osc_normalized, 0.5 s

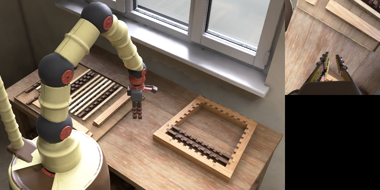R 507 -20 110, 0 -1 -100, 86 51 -1, 23. Base. Camera -485 -761 1388, 59 43 -68, 58 -81 0

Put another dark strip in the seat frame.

[-0.146, 0.652, 0.014, -0.002, 0.010, 0.294, 0.65, 0.000, 0.000, 0.000]
